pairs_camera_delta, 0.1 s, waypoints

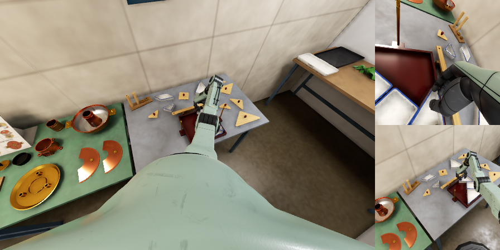R 112 -126 982, 24 59 77, -93 -10 37, 20, tips 20 36 149, 30 75 150, 8 76 150, -13 48 79. Base. Camera 1665, 0 -53 -84

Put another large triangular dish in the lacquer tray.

position x=+1 y=-8 z=+5 rotation rx=+0.6 ry=+0.0 rz=+0.0 grip=+1 thumb thumb_x=+0 thumb_y=-1 thumb_z=+0 index index_x=+0 index_y=+0 index_z=+0 middle middle_x=+1 middle_y=+0 middle_z=+0 ring ring_x=+0 ring_y=+0 ring_z=+0
